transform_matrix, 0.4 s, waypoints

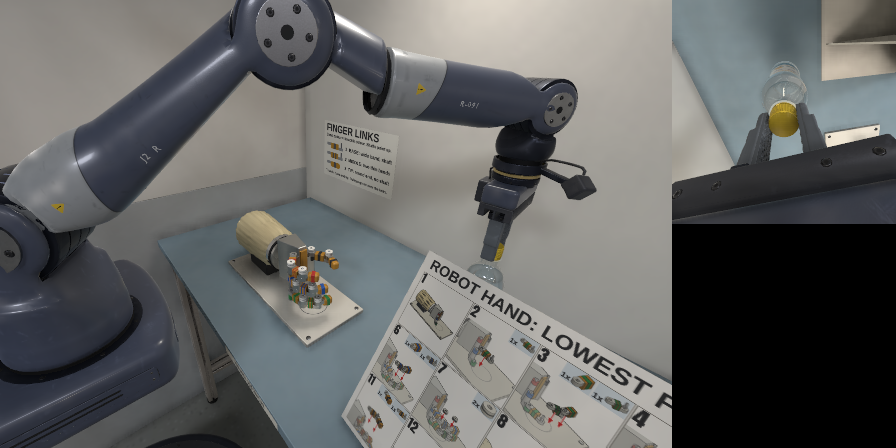R 613 -326 238, 0 -1 -100, -100 -8 0, 30. Base. Camera 121 -472 500, 60 66 -46, 75 -66 3
matrix: 0.075 -0.997 0.001 0.613 -0.997 -0.075 -0.006 -0.326 0.006 -0.001 -1.000 0.238; gripper: 0.030
base: 0.000 0.000 0.000

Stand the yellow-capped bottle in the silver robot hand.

matrix: 0.075 -0.997 0.002 0.613 -0.997 -0.075 -0.004 -0.325 0.004 -0.002 -1.000 0.257; gripper: 0.000
